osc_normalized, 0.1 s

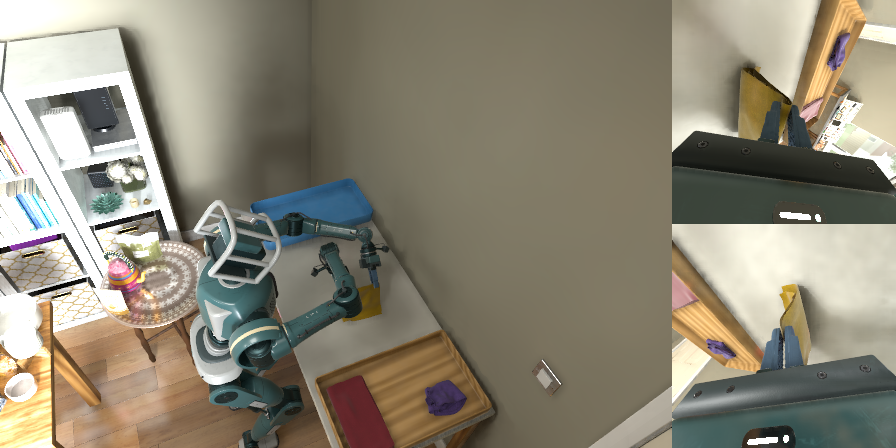R 441 19 896, 19 -40 -90, 12 92 -38, 5. L 576 19 893, -5 -76 -64, -1 -64 77, 12. Base. Camera -37 -936 2451, 27 62 -73, 93 -36 4

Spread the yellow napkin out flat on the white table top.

[-0.002, -0.049, 0.061, -0.018, 0.000, -0.013, 0.87, -0.001, -0.048, 0.061, 0.000, 0.000, 0.000, 0.87, 0.000, 0.000, 0.000]
